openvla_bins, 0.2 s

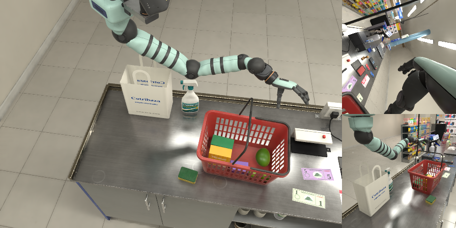R 549 -47 1239, 28 94 19, 89 -18 -42, 96, tips 15 -12 123, 26 104 125, 5 106 125, -16 106 122, -40 102 103. Base. Camera 1402, -4 -59 -81

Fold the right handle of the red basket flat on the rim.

done
